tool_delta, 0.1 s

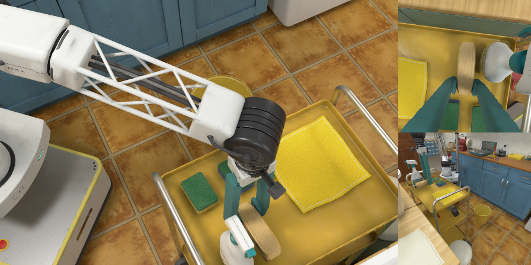R 65 1090 376, 1 100 0, -89 1 -46, 46. Camera 1963, -4 87 48, 100 5 0

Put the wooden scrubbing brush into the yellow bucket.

R489493457500500500491
